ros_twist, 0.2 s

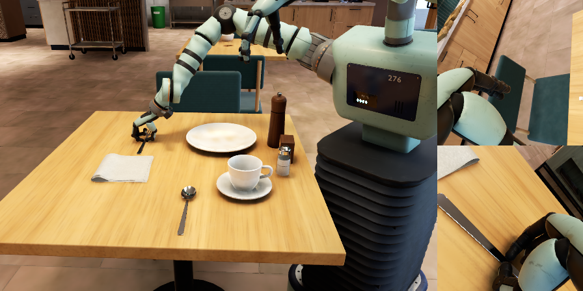R 509 -590 -3, 0 0 -100, 73 -69 0, 0, tips 14 29 90, 16 47 91, 5 36 57. L 556 -55 375, 0 0 -100, -100 0 0, 81, tips 13 10 103, 18 -89 104, 3 -90 105. Camera 1046 359 492, -61 -66 -43, -74 68 0

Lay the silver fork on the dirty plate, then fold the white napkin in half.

right_twist: {linear: {x: -0.001, y: 0.003, z: 0.025}, angular: {x: 0.00, y: 0.00, z: 0.00}}
right_gripper: {position: 0.000}
right_thumb: {thumb_x: 0.000, thumb_y: 0.000, thumb_z: 0.000}
right_index: {index_x: 0.000, index_y: 0.000, index_z: 0.000}
right_middle: {middle_x: 0.000, middle_y: 0.000, middle_z: 0.000}
left_twist: {linear: {x: 0.000, y: 0.000, z: 0.000}, angular: {x: 0.00, y: 0.00, z: 0.00}}
left_gripper: {position: 0.081}
left_thumb: {thumb_x: 0.000, thumb_y: 0.000, thumb_z: 0.000}
left_index: {index_x: 0.000, index_y: 0.000, index_z: 0.000}
left_middle: {middle_x: 0.000, middle_y: 0.000, middle_z: 0.000}
